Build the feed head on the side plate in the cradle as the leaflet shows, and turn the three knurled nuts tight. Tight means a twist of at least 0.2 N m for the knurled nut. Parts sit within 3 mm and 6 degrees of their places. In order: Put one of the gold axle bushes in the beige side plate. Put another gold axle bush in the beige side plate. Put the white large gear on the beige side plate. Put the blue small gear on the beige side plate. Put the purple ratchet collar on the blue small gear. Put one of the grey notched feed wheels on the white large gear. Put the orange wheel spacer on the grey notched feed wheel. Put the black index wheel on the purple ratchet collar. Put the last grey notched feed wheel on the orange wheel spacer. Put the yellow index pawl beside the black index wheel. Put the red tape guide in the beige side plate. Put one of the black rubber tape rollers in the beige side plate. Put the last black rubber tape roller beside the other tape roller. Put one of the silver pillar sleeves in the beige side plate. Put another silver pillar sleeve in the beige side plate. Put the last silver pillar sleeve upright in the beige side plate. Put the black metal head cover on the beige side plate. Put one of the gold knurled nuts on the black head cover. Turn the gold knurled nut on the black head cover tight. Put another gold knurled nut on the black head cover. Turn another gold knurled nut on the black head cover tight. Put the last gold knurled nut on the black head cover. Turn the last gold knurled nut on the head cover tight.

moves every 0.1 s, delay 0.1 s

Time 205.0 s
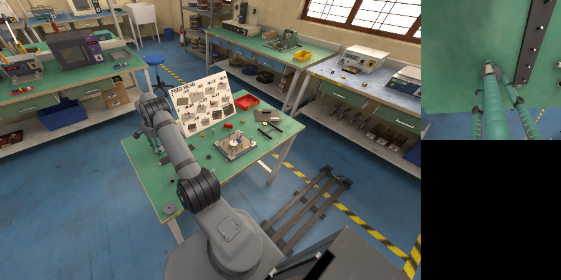C547 R423690410500600500599500484054e451591365

hold
R503492500
R509483501500499500500
R524479502500497500500
R539480503499496500500
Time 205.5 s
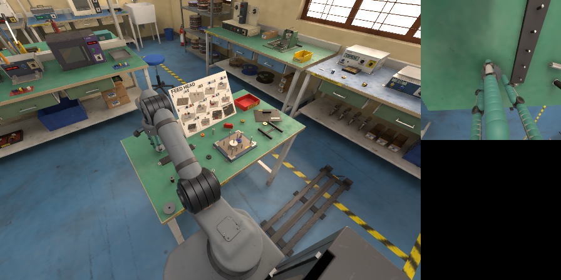C547 R425686410500600501599500485053e453588364

R548484503499496500500
R550488502499496499500
R552491503499495499500
R553492504499495499500
R554493504500495500500
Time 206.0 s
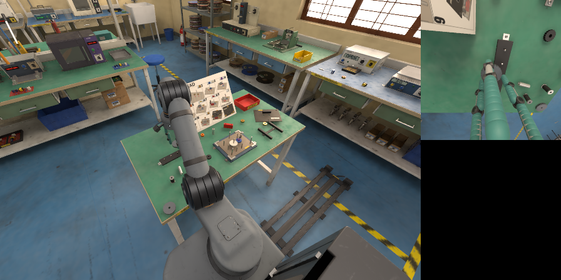C547 R452679412500600500600500494053e468576364

R553494503500495500500
R553494503499495499500
R552495503499495499500
R552495503500495500500
R553494503500495500500
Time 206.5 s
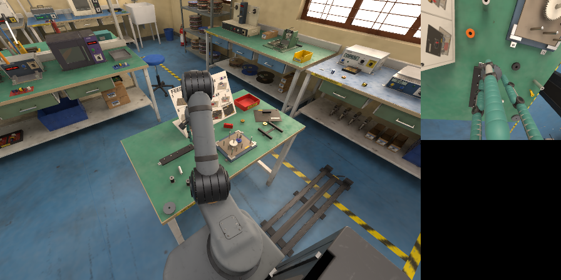C547 R480676414500600500600500504053e486569365

R553493504500496499500
R552494504499496499500
R552495504499495500500
R553495504500495500500
R552496504500495500500
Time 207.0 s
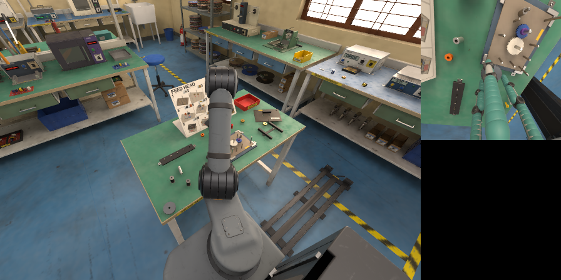C547 R509672416500600500599501513053e504567366

R548497504500496499500
R536499503500497499500
R525502502
R514504501
R507504501
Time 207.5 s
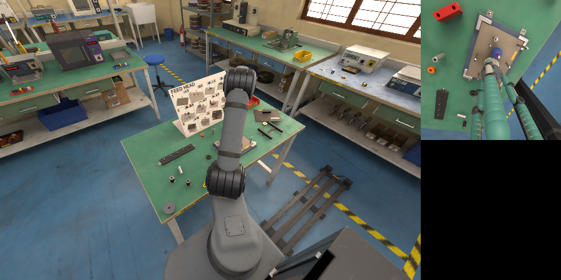C547 R529672417500600499598500518053e518568368

R502502501
R500501500501499500500
hold
R499500500500500500500
R500499500
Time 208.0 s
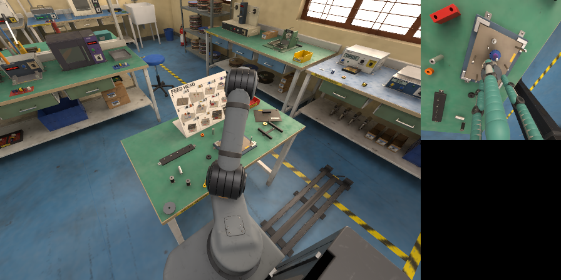C547 R530673417500600500598500519053e519568368

hold
R500500500
R500501500
R500503500
R500504500
R500505500
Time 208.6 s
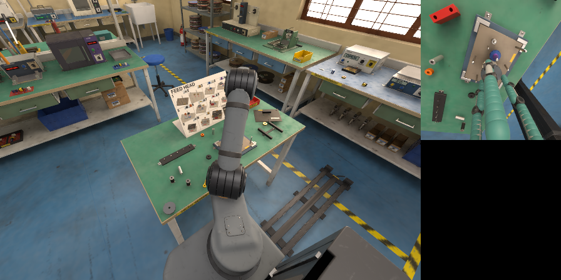C547 R530673417500600500598500519053e519569368

R500505500
R500506500
R500505500
R500505500
R500505500
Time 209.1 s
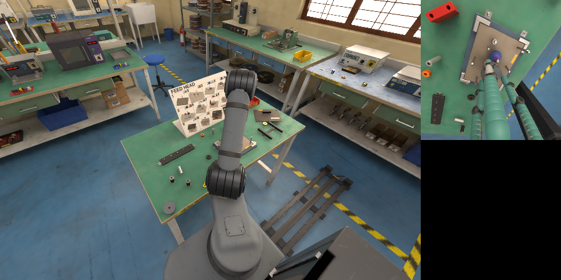C547 R530676417500600500598500519053e519570369

R501505500
R501505500
R500505501
R500505501
R500505501
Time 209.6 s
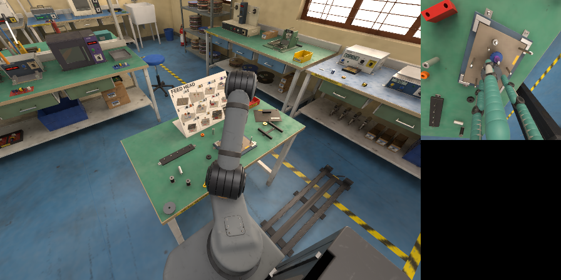C547 R530679417500600500598500519053e520571371

R500505500
R500506500
R500506500
R500505500
R500503500
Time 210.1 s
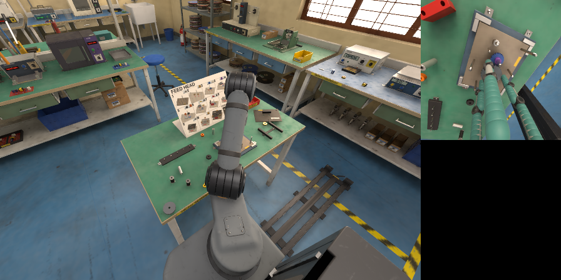C547 R530682417500600500598500519053e520573372

hold
hold
R500500500
hold
hold
hold
R500500500500500500514
R500500500500500500506
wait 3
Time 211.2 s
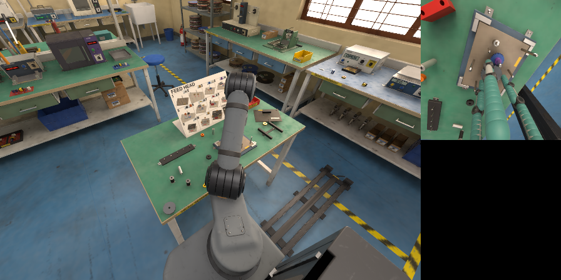C547 R530682417500600500598500519054e520573372

hold
R500498500
R500492500
R500483500
R500473500
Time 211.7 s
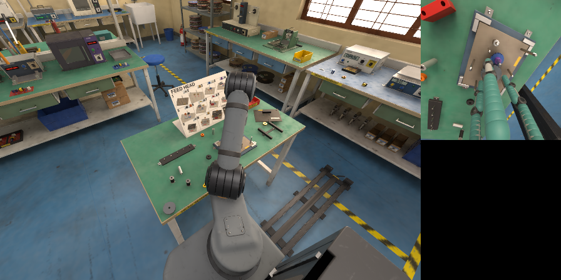C547 R530681417500600500598500519060e520572371

R500470500
R500475500
R500484500
R500493500
hold
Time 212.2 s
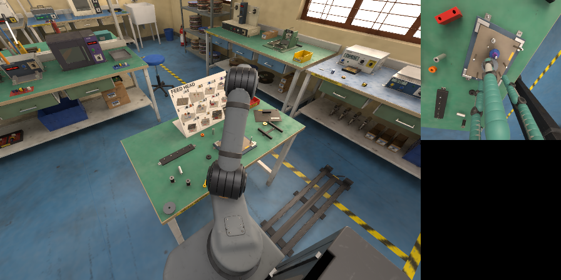C547 R530668417500600500598500519060e519567366

hold
hold
B501496500
B501489500
B500479500
B500470500
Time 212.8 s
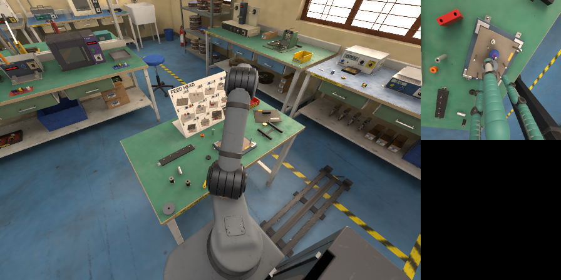C547 R530668418500600500598500519060e520566367

B500461500
B500453500
B500447500
B500441500
B501436500
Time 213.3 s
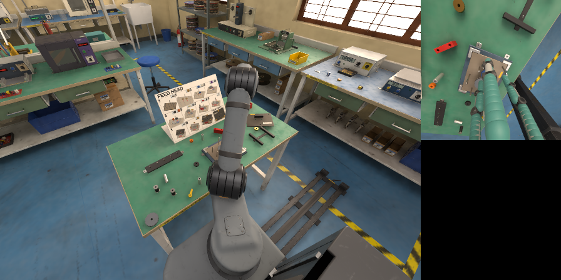C547 R530668417500600500598500519060e519566366

B501434500
B500432500
B500431500
B500431500
B500433500
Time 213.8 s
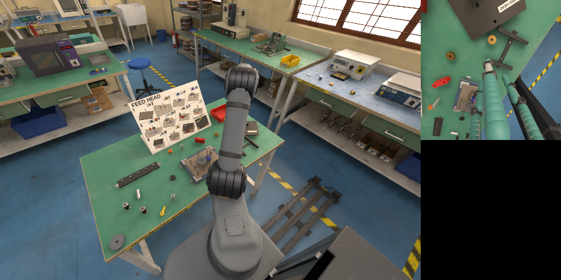C547 R530668418500600500598500519060e519567367

B500436500
B501440500
B501446500
B500452500
B500460500
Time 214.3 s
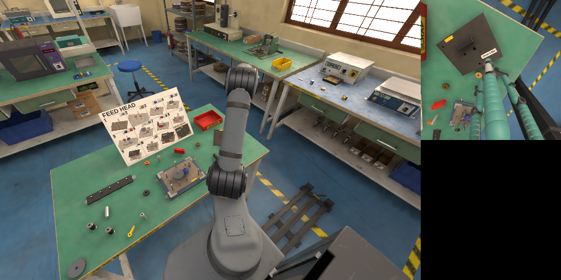C547 R530668417500600500598500519060e519567366

B500469500
B500477500
B500486500
hold
R499499499
